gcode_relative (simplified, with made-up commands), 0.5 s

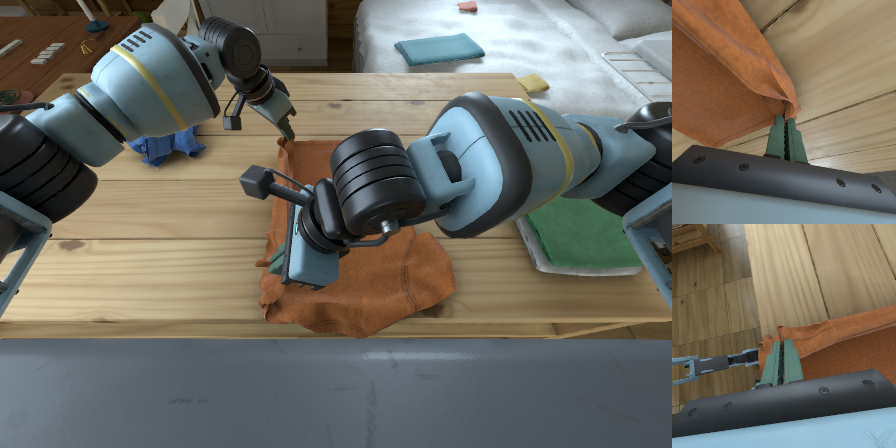R 339 83 923, 0 56 -83, 100 0 0, 4. L 686 114 879, 24 -24 -94, 71 71 0, 3. Base. Head 0 58. Camera 194 0 1265, 53 0 -85, 0 -100 0

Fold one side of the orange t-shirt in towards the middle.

T1 G91 G1 X-0.6 Y-65.2 Z-30.0 A5.0 B0.2 C-0.1 S6.2
T2 G91 G1 X1.0 Y-26.7 Z-13.5 A2.5 B2.3 C0.0 S0.4
